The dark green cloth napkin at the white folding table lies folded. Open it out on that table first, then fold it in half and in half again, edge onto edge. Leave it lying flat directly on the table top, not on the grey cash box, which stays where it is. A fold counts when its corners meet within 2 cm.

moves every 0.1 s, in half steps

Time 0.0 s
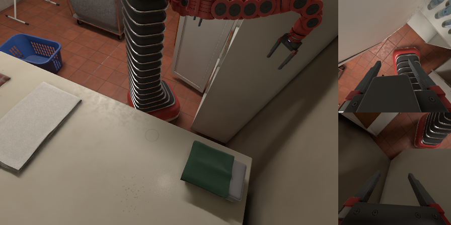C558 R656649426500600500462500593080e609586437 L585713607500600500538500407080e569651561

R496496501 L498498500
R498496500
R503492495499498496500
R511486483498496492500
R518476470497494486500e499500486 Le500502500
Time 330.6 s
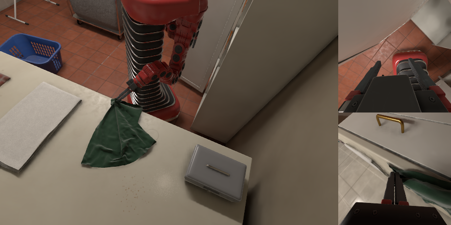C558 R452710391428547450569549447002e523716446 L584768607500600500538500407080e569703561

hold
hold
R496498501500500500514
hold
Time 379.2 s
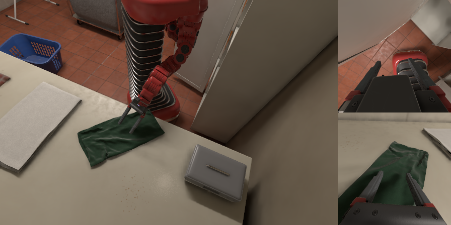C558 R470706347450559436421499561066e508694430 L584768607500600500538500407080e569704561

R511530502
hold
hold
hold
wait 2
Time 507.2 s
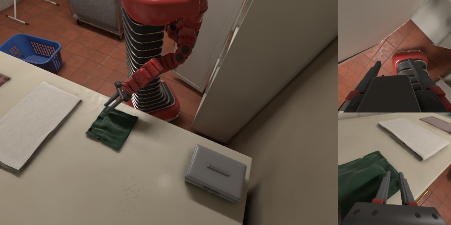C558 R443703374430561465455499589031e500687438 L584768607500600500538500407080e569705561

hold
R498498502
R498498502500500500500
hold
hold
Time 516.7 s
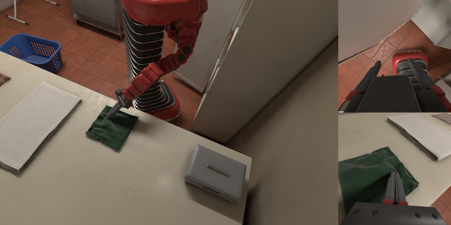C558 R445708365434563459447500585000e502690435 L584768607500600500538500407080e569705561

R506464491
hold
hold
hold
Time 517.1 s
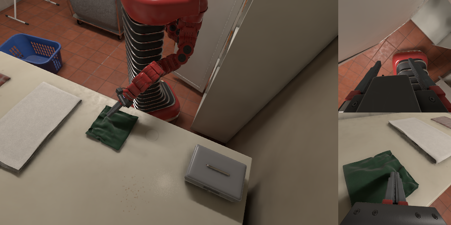C558 R446705364434562458447500585000e503688433 L584768607500600500538500407080e569705561

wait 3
R498500502
hold
hold
R497498507500488500529
R495498513500474500500
R493500518502462500500
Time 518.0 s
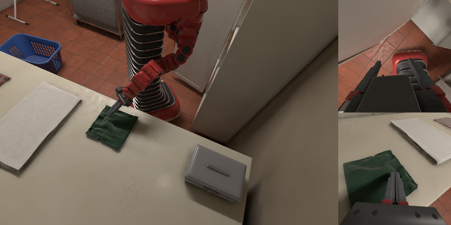C558 R446705365435562456444500583001e501688436 L585768607500600500538500407080e569705561

R493504518502456500500
R495520517504456497500
R495534515503462495500
R496530511501472496500
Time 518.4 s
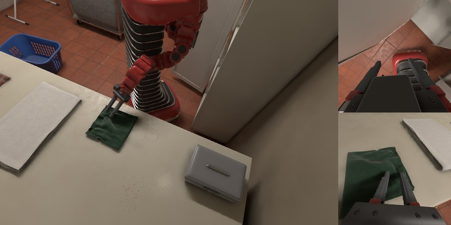C558 R445708367448564443426499567029e492690446 L584768607500600500538500407080e569705561

R498520509
hold
hold
hold
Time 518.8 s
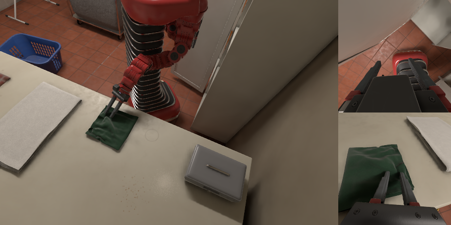C558 R445710368451564441423500563029e489692449 L584768607500600500538500407080e569705561

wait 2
R498502500
R498504500
R500508500
R500508500
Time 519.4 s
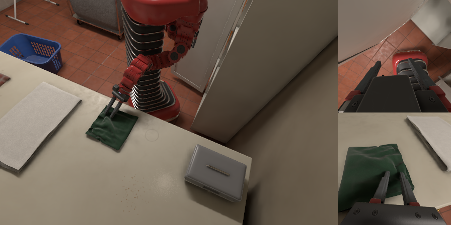C558 R445711368452564441423500563029e489692450 L584768607500600500538500407080e569705561

R500508500
R498506500
R498506500
R498498500
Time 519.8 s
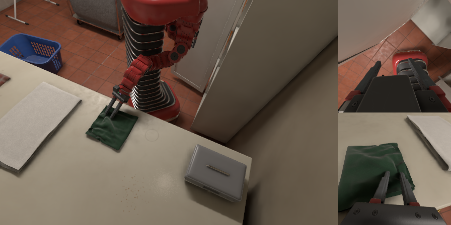C558 R445712368451564441423500563029e489693450 L584768607500600500538500407080e569705561

hold
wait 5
R500500500
hold
hold
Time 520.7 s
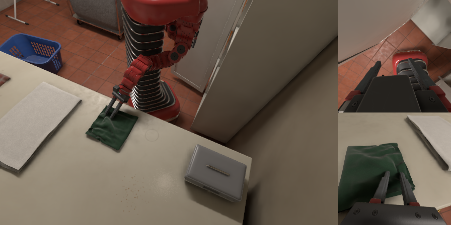C558 R445712368451564441423500563029e489693450 L584768607500600500538500407080e569705561

hold
hold
R498500502500500500494
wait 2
R498500500500500500494
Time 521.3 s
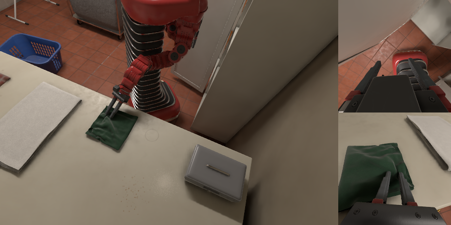C558 R445712368451564441423500563023e489693450 L584768607500600500538500407080e569705561

hold
R500500500500500500494
hold
R500500500500500500496
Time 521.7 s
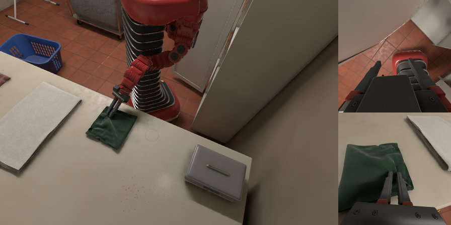C558 R445712368451564441423500563012e489693450 L584768607500600500538500407080e569705561

hold
R498500500500500500497
hold
hold
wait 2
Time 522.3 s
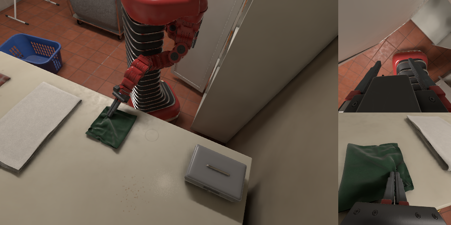C558 R445712368451564441423500563002e489693450 L584768607500600500538500407080e569705561

R500484498500500500504
R501468494
R504456489498500500500
R507450486496502501500
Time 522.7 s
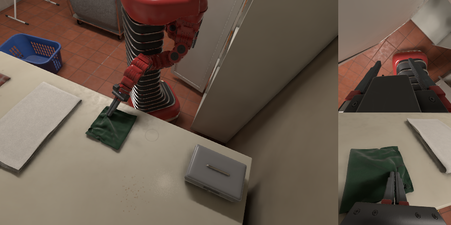C558 R445708367451564440423500563002e489691449 L584768607500600500538500407080e569705561

R510454481496504503500
R512458481496506503500
R509468484
hold
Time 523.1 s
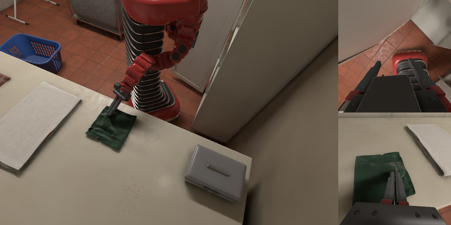C558 R447702364449562441424500565002e491687445 L584768607500600500538500407080e569705561

hold
hold
hold
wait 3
R512484487498506502500
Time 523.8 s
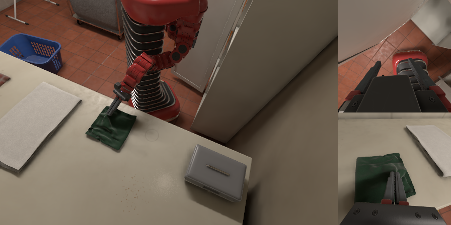C558 R447701364449562441424500565002e492687444 L584768607500600500538500407080e569705561

R525474474495512503500
R538470457495518505500
R545478450496520503500
R546492447500520502500
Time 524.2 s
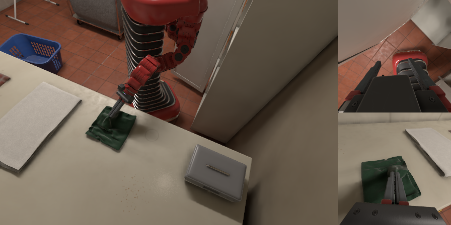C558 R452698359444560443429500570002e499685437 L584768607500600500538500407080e569705561

R547512451502518498500
R542534458505516497500
R536550466507514494500
R525560474507510494500
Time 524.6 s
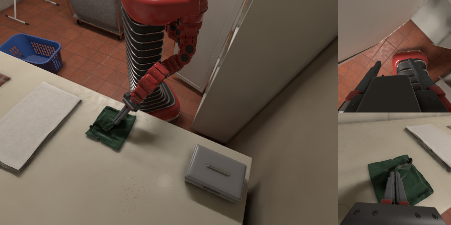C558 R458701351440562449435500576002e510685427 L584768607500600500538500407080e569705561

R519558484505506495500
R509546494
R504526499
hold
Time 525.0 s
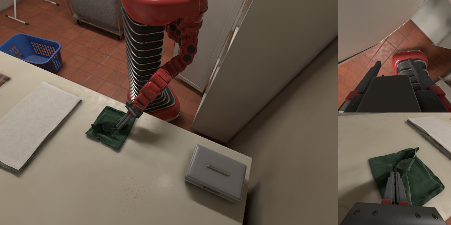C558 R460708349440564452437500578002e514687424 L584768607500600500538500407080e569705561

hold
hold
hold
R498498500500500500512
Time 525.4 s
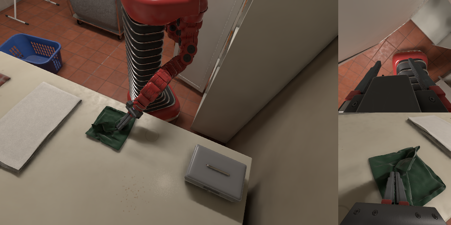C558 R461709349440564452437500578002e514688424 L584768607500600500538500407080e569705561

hold
hold
R498498502
hold
hold
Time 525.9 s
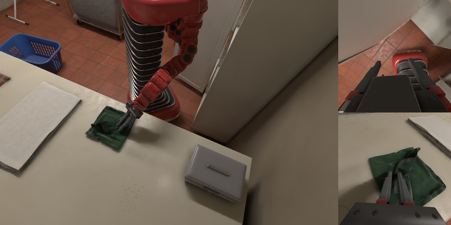C558 R461709349440564452437500578014e514688424 L584768607500600500538500407080e569705561

hold
R496474503500500500540
R495450505498500500540
R484436520496498503540
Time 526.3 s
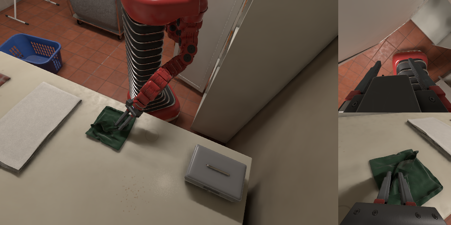C558 R461707349440564452437500578020e514686424 L584768607500600500538500407080e569705561

R471438539496496503536
R459452556498494502500e433492551
R450468566498494502500e424498567
R448484572498492500500e416504575
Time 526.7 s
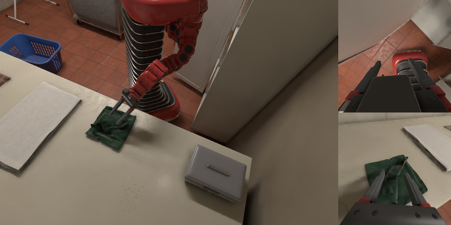C558 R456698356440562449436500576056e506683430 L584768607500600500538500407080e569705561

R449500578500492500500e418508585
R455508577500492500500
R460516572502492498500
R472512551
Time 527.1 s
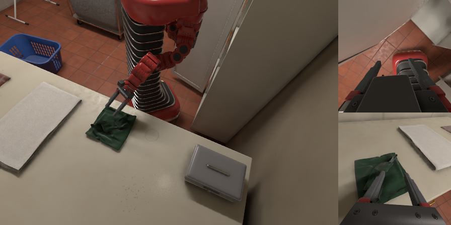C558 R449699368442561447432500574056e495685443 L584768607500600500538500407080e569705561

R482510532
R493504514
hold
R498500502500500500500
hold
